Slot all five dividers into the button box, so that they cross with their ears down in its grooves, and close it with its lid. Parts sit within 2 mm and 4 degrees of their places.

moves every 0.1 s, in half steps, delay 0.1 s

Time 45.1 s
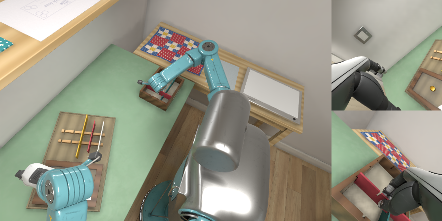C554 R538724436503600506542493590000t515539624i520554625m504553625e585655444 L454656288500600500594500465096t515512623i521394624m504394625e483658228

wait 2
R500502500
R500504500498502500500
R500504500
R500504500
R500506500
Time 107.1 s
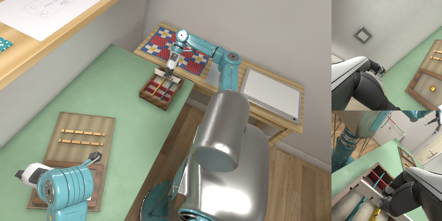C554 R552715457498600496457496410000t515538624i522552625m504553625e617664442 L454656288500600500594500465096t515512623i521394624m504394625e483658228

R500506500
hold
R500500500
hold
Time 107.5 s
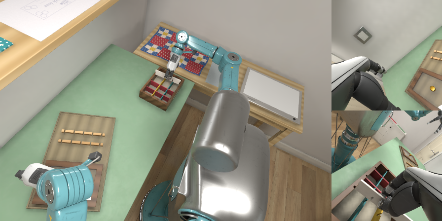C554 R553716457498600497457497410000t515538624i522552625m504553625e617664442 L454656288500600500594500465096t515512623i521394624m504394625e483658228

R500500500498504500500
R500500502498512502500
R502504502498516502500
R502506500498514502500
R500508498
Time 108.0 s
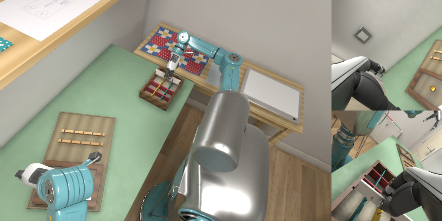C554 R553717458497600496451495413000t515538624i522552625m504553625e619665441 L454656288500600500594500465096t515512623i521394624m504394625e483658228

R500510500500504500500
R502510500
R502510500
R500510500
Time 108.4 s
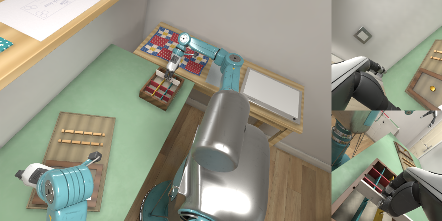C554 R553719457497600496448495415000t515538624i522552625m504553625e620665441 L454656288500600500594500465096t515512623i521394624m504394625e483658228

Rt502510497
hold
hold
R500500500
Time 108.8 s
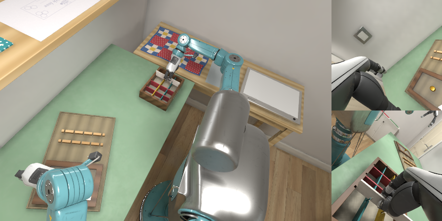C554 R553720457497600496448495415000t515538624i522552625m504553625e620665441 L454656288500600500594500465096t515512623i521394624m504394625e483658228

R500504500
R500508500
R500510500
R498512500
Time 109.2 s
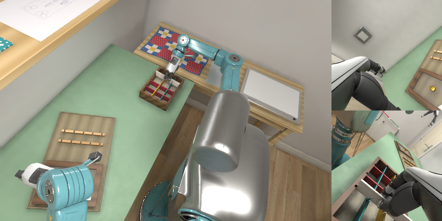C554 R553721457497600496448495415000t515538624i522552625m504553625e620665441 L454656288500600500594500465096t515512623i521394624m504394625e483658228

R498512500
R500510500
R502508500
hold
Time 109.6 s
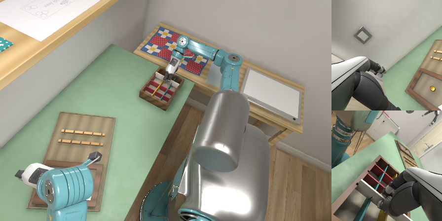C554 R553723457497600496448495415000t515538624i522552625m504553625e619665441 L454656288500600500594500465096t515512623i521394624m504394625e483658228

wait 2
R498500500
R498502500500498500500
hold
R500502500
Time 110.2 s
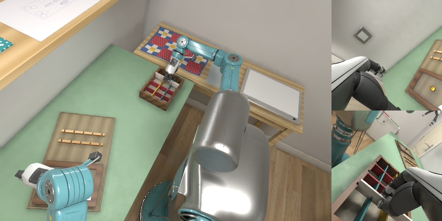C554 R553724457497600496448495415000t515538624i522552625m504553625e619665441 L454656288500600500594500465096t515512623i521394624m504394625e483658228

R500504500
R500506500
hold
hold
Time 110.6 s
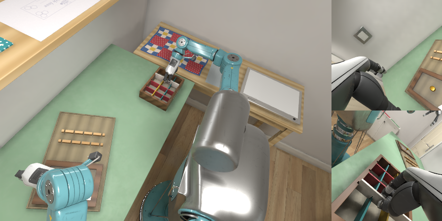C554 R553725457497600496449495414000t515538624i522552625m504553625e619665441 L454656288500600500594500465096t515512623i521394624m504394625e483658228

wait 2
R502498500
hold
R502498500
hold
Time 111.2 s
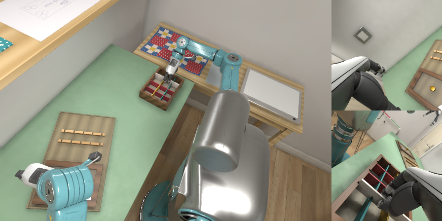C554 R553724457497600496449495414000t515538624i522552625m504553625e619665441 L454656288500600500594500465096t515512623i521394624m504394625e483658228

R500502502
hold
hold
hold
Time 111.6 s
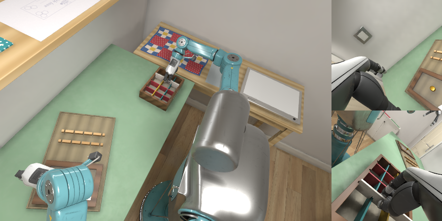C554 R553725458497600496449495414000t515538624i522552625m504553625e619665441 L454656288500600500594500465096t515512623i521394624m504394625e483658228

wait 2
R500502498
R500504498
R500504500
R500504500
hold
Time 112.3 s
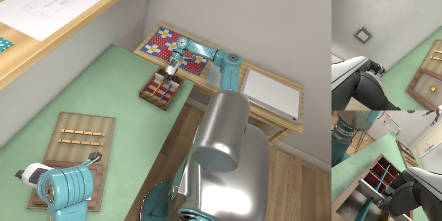C554 R553725457497600496449495414000t515538624i522552625m504553625e619665441 L454656288500600500594500465096t515512623i521394624m504394625e483658228

hold
hold
hold
R500502502498500502500
R500504502
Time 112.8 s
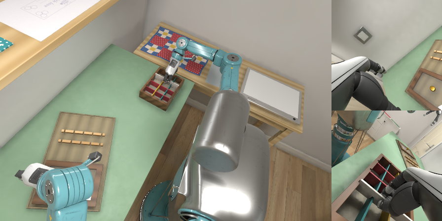C554 R553726457497600496449495414000t515538624i522552625m504553625e619666441 L454656288500600500594500465096t515512623i521394624m504394625e483658228

R500506500
R500506500
R500504500
hold
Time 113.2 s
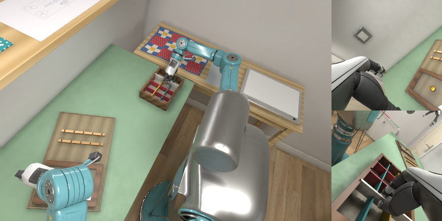C554 R553727457496600495449494414000t515538624i522552625m504553625e618666441 L454656288500600500594500465096t515512623i521394624m504394625e483658228

hold
R500502500502500500500
R500506500
R500508500
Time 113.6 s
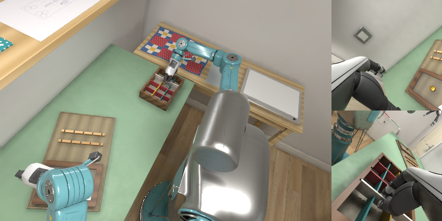C554 R553727458496600496449494414000t515538624i522552625m504553625e618666441 L454656288500600500594500465096t515512623i521394624m504394625e483658228

R500510500
R500510500
R500510500
R500508500
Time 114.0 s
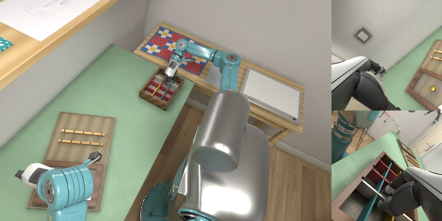C554 R553729458496600496449494414000t515538624i522552625m504553625e618666441 L454656288500600500594500465096t515512623i521394624m504394625e483658228

R500506500
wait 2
Rt500505499i499496499m500498500
Rt499500500i500500501m500500501
Rt500499500i500501500m500501500
Rt500499500i500502500m500502499
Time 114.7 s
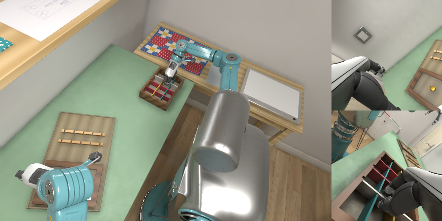C554 R553730458496600496449494414001t515537624i521552626m504554626e618666442 L454656288500600500594500465096t515512623i521394624m504394625e483658228

Rt501498499i500505500m500503499
Rt501497500i500503500m500503500
R500500500t500495500i500507499m500506500
Rt500497500
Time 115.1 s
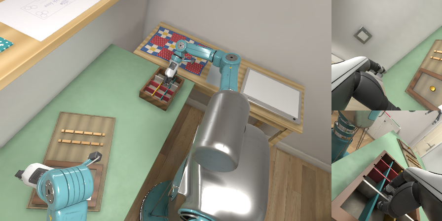C554 R553730458496600496449494414007t515535624i521556626m504557625e618666442 L454656288500600500594500465096t515512623i521394624m504394625e483658228

Rt500499500
hold
hold
hold
R500490500
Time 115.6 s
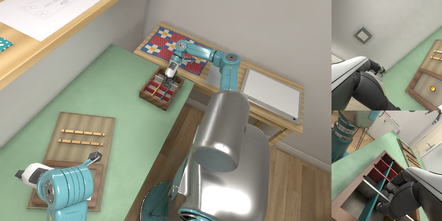C554 R553730458496600496449494414015t515532624i521561625m504561625e618666442 L454656288500600500594500465096t515512623i521394624m504394625e483658228

R500478500
R500464498
R500452498
R498438498
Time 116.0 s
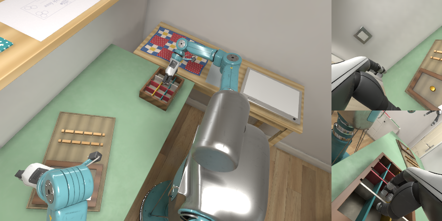C554 R553726457496600496449494414014t515532624i521561625m504561625e619666441 L454656288500600500594500465096t515512623i521394624m504394625e483658228

R493430495
R467442481500502500500
R437462464500504500500t500499500i500501500m500501500
R420478455500510498500
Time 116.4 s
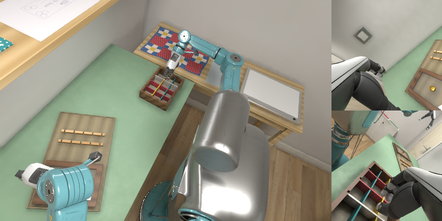C554 R550713456496600496448494415015t515532624i521561625m504561625e619665441 L454655288500600500594500465096t515512623i521394624m504394625e483658228

R416486453500516498500t500498500i500502500m500502500
R418490453500520500500
R418494451500520500500t500497500i500503500m500503500e464484509
R421496446500518500500
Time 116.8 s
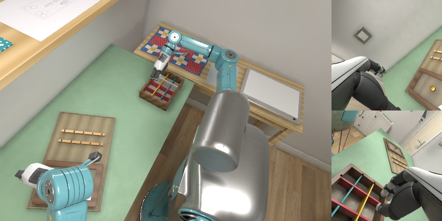C554 R533709446497600497440496420018t515530624i521563625m504563625e611662443 L454656288500600500594500465096t515512623i521394624m504394625e483658228

R426498438500518502500t500497500i500503500m500503500
R431502435500520500500e465484503 Le498502500
R432502431500520500500t500497500i500503500m500503500
R436500430502520500500
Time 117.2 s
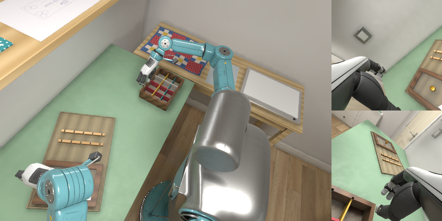C554 R517709434498600497429496429024t515527624i521566625m504566625e603659444 L454656288500600500594500465096t515512623i521394624m504394625e483658228

R440500426502518500500t500497500i500503500m500503500
R443498425500518502500
R441498420500518502500t500497500i500502500m500503500e444472496
R444500419500520500500
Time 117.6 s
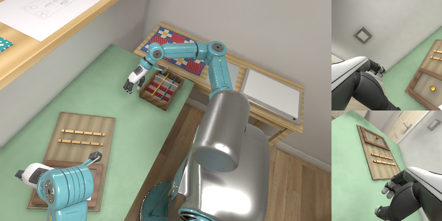C554 R504709418498600499420497440030t515524624i522570625m504570625e593655445 L454655288500600500594500465096t515512623i521394624m504394625e483658228

R446500419500520500500t500497500i500503500m500503500
R449500422500520500500
R451500422500518500500t500497500i500503500m500502500e429464475
R452500418500518500500
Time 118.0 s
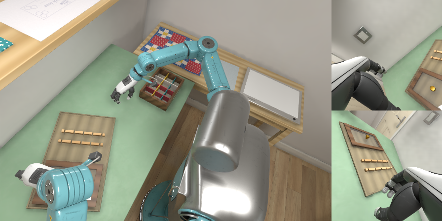C554 R492709401498600500412498452036t515522624i522573625m504573625e578649442 L454656288500600500594500465096t515512623i521394624m504394625e483658228

R452500416500520500500t500498500i500502500m500502500
R454500414500520500500
R454500414498520500500e423470448
R456502414498520500500
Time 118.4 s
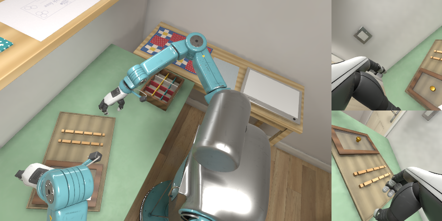C554 R482709384499600500407499464041t515519624i522575625m504575625e562642434 L454656288500600500594500465096t515512623i521394624m504394625e483657228

R456502414500520500500
R456502414500520500500
R456502418500518500500
R456502418500518500500e437496424
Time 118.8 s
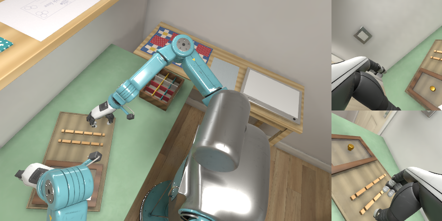C554 R472709366500600500402500478041t515519624i522575625m504575625e545638421 L454655288500600500594500465096t515512623i521394624m504394625e483658228

R460504417500518500500
R463504413500516500500
R463506411500512500500e452506414
R463508411500508502500
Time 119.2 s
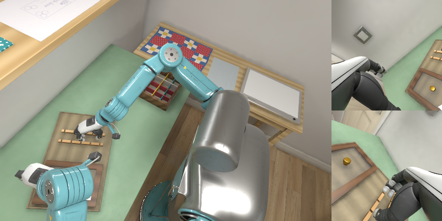C554 R463710348501600500400501490041t515519624i522575625m504575625e532639404 L454656288500600500594500465096t515512623i521394624m504394625e483658228

R463510411
R465512414
R468514414e470556431
R472518419e475572438
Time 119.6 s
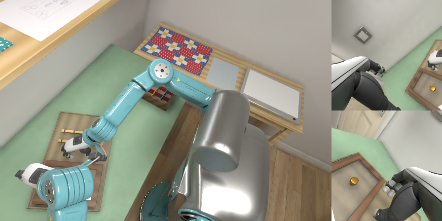C554 R455712329500600500400500494041t515519624i522575625m504575625e524643386 L454656288500600500594500465096t515512623i521394624m504394625e483658228

R476526430e481572440
R480534444e488562448
R486538459
R491534476e498540475
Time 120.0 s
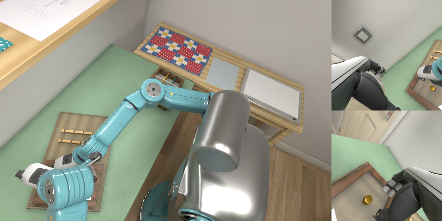C554 R450717314500600500400500494041t515519624i522575625m504575625e520657373 L454656288500600500594500465096t515512623i521394624m504394625e483658228

R498526488
R501516496
hold
hold
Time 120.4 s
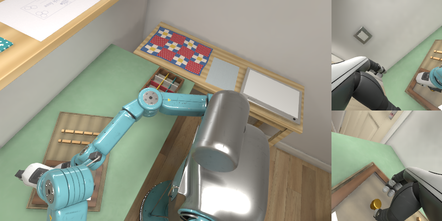C554 R449723311500600500400500494041t515519624i522575625m504575625e519663369 L454655288500600500594500465096t515512623i521394624m504394625e483658228

hold
R500504498e502512500
R500510498i500499500m500499500
R500516498t501504500e502522498
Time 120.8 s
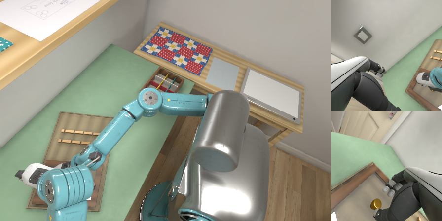C554 R449723310500600500400500494041t515519624i522575625m504575625e519665369 L454655288500600500594500465096t515512623i521394624m504394625e483658228

R500522498t500502500m500498500
R500522500t500502500m500499500e502526500
R500522500t500506500i499496500m500498500
R500518502t500499500i499500500m500501500
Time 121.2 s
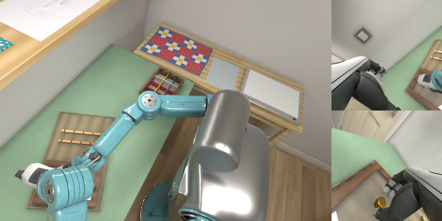C554 R449727310500600500400500494038t515521624i522574625m504574625e520669369 L454656288500600500594500465096t515512623i521394624m504394625e483658228

R500510500t500504500i500497500m500498500e502518500
R500504500t500498500i500499500
Rt500503500m500499500
Rt500498500
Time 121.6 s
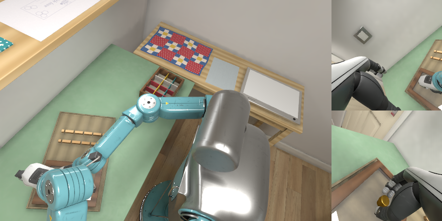C554 R449730310500600500400500494033t515524624i521571625m504572625e520672369 L454656288500600500594500465096t515512623i521394624m504394625e483658228

Rt500501500i500498500m500498500
Rt500503500i500496500m500496500
Rm500496500
Rt500503500i500496500m500496500
Rt500503500i500496500m500496500
